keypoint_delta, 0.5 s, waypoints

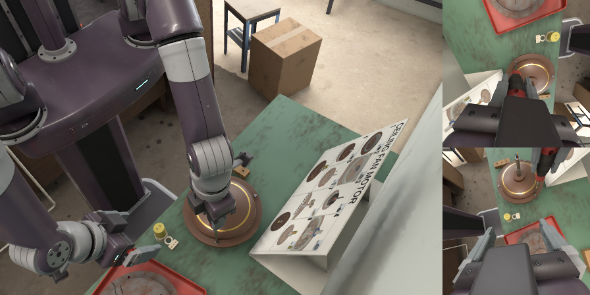R -174 660 272, 39 82 42, 73 0 -68, 94. L -18 665 316, 0 100 0, -53 0 85, 33. Base. Camera 865, 0 80 60, 100 0 0

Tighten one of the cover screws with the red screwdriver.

R500500500501500499500500499 L500502505537500498460500504 B500500500
